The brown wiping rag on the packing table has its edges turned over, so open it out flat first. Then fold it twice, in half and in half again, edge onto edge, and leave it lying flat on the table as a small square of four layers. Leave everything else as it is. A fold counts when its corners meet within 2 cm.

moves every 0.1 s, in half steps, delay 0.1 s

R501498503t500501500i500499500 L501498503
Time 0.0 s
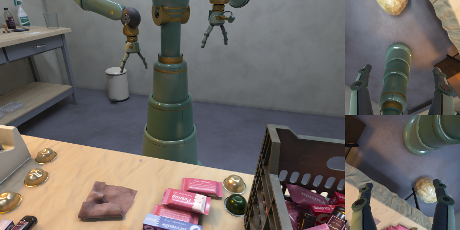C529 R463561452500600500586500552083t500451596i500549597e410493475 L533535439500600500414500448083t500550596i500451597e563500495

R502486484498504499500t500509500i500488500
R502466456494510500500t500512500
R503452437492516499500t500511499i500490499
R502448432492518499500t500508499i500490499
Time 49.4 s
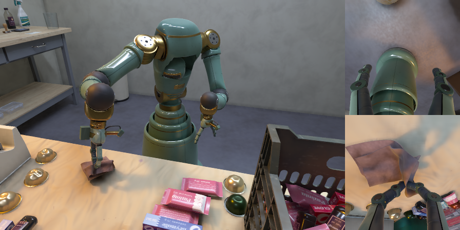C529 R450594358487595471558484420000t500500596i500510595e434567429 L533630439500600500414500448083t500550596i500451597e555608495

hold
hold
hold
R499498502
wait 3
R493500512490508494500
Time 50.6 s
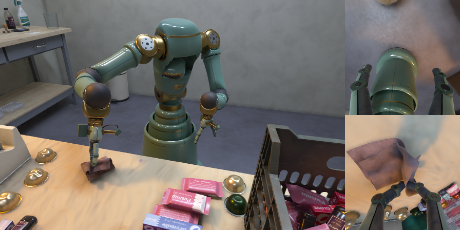C529 R447596361491591460549469418000t500500596i500510595e425566434 L533630439500600500414500448083t500550596i500451597e555608495

R492514514488506493500
R493516512491502495500
R496518509494502498500
R497512507496500499500
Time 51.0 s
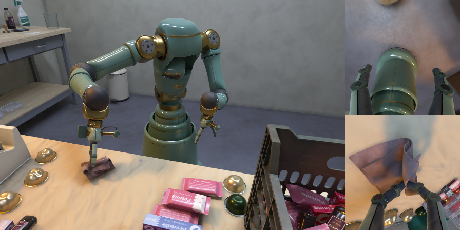C529 R446599364494588454544461419000t500500596i500510595e419563439 L533630439500600500414500448083t500550596i500451597e555608495

R500504504498500499500
hold
hold
R497496501511500500500t500517488i500474484
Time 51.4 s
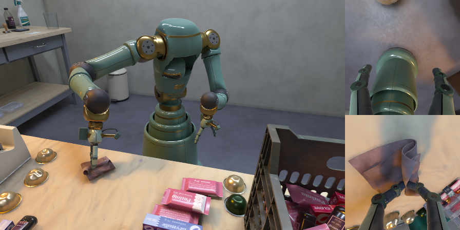C529 R446601364494588453544460420000t500500596i500510595e418563440 L533630439500600500414500448083t500550596i500451597e555608495

R497496501522500498500t500510493i500480490
R502496501526500495500t500495499i500495498
R502492501525500497500t500484501i500506501
R499482502527500497500t500483501i500509502
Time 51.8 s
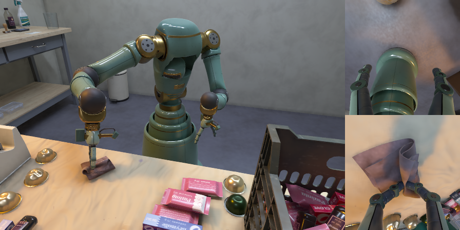C529 R446600364496594467543471414001t500496595i500508595e422566437 L533630439500600500414500448083t500550596i500451597e555608495

R500472500529500498500t500486501i500511502
R503462497525498497500t500495500i500506501
R507456494518496498500i500502500
R510460485513490501500
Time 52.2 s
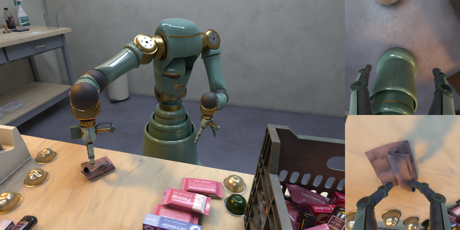C529 R446594363498599485543487411026t500481596i500518597e431566430 L533630439500600500414500448083t500550596i500451597e555608495

R514470475513486501500
R517480472513484501500
R516486474511486500500
R512492485506490500500
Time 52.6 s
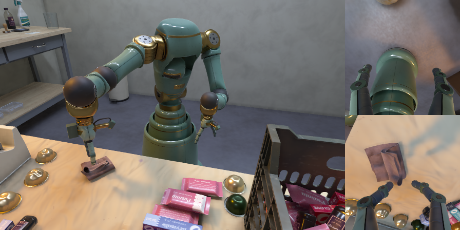C529 R449589357499600494552496415025t500482596i500518597e442561423 L533630439500600500414500448083t500550596i500451597e555608495

hold
hold
hold
hold
hold
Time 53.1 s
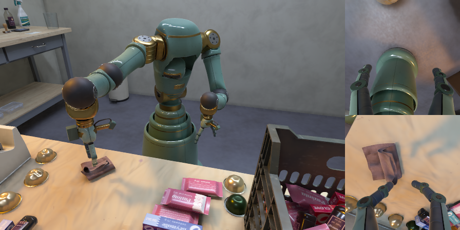C529 R450589356499600496555497416025t500482596i500518597e448557420 L533630439500600500414500448083t500550596i500451597e555608495

hold
R502498507
hold
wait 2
R500498504500474500500
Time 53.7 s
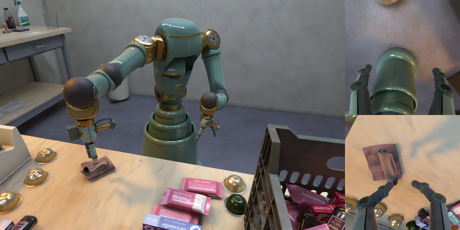C529 R450589356499600496555497416025t500482596i500518597e448558420 L533630439500600500414500448083t500550596i500451597e555608495

R499498502498446499500
R497498501497436501500
R499498502497436501500
R499498502497434501500
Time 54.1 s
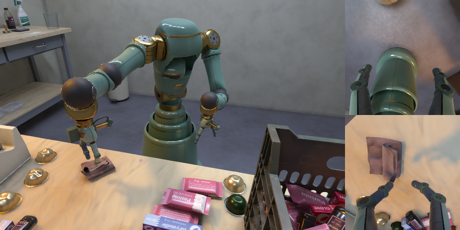C529 R450589356500600495578497437025t500482596i500518597e447558420 L533630439500600500414500448083t500550596i500451597e555608495

R499500502496434500500
R499502502496434500500
R499502502495436502500
R499502502495436502500
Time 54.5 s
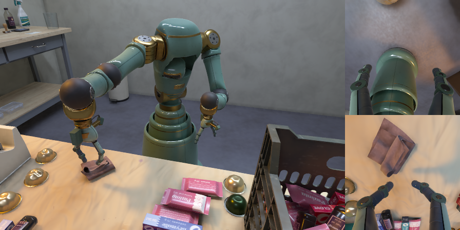C529 R449589355503600494598496481025t500482596i500518597e447557420 L533630439500600500414500448083t500550596i500451597e555608495

R499504502495436502500
R499504502497440503500
R501506503497448503500
R501508503495458502500
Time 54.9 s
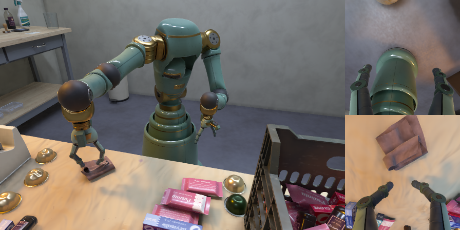C529 R449591354504600492596498526025t500482596i500518597e446558421 L533630439500600500414500448083t500550596i500451597e555608495

R501508503496468500500
R500508504497478501500
R500512504499488502500
R500522504
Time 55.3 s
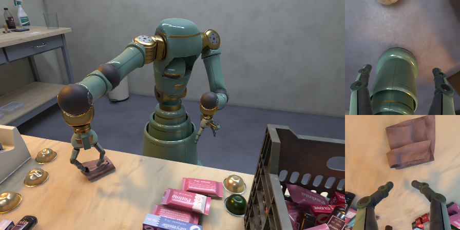C529 R449593354505599491587500549025t500482596i500518597e446559421 L533630439500600500414500448083t500550596i500451597e555608495

R500530504
R500528506
R500522511
R497514518
